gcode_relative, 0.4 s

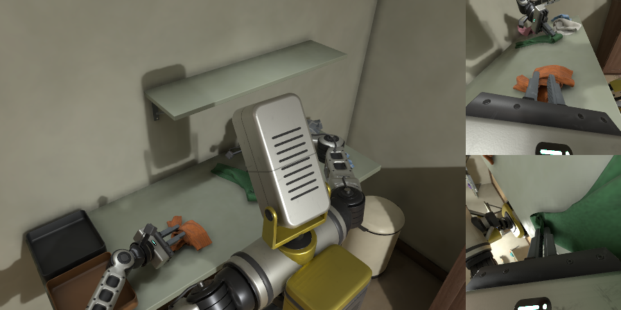R 393 -229 28, -64 44 -63, 52 -36 -77, 5. L 380 102 60, 20 -94 -28, -91 -8 -40, 17. Base. Camera -303 468 917, 61 -52 -60, -65 -76 0

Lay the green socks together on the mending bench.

T1 G91 G1 X7.2 Y-4.8 Z-0.4 A0.6 B0.7 C0.5 S0.0
